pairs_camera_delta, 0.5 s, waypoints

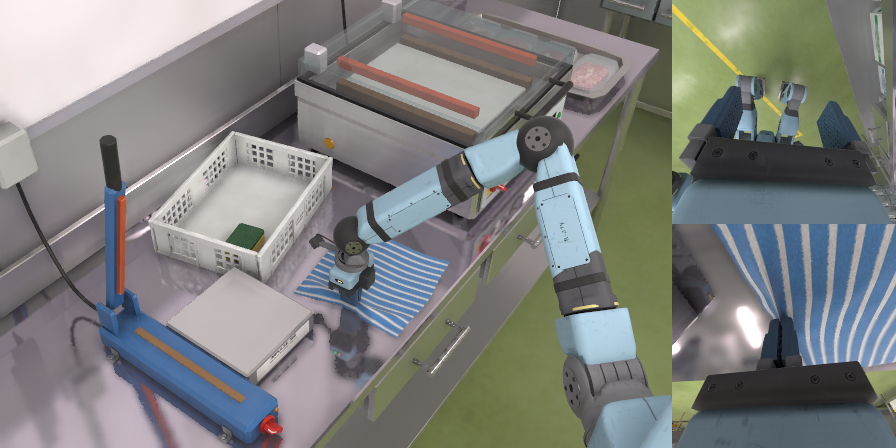R 31 152 1631, -1 75 66, 54 -56 63, 2. L -39 491 1015, -1 75 66, -15 -66 74, 94. Camera 2071, 1 -75 -66

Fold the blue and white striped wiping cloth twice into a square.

R: position x=+3 y=-20 z=-10 rotation rx=-6.6 ry=-2.9 rz=+2.5 grip=-2 | L: position x=+0 y=+0 z=+0
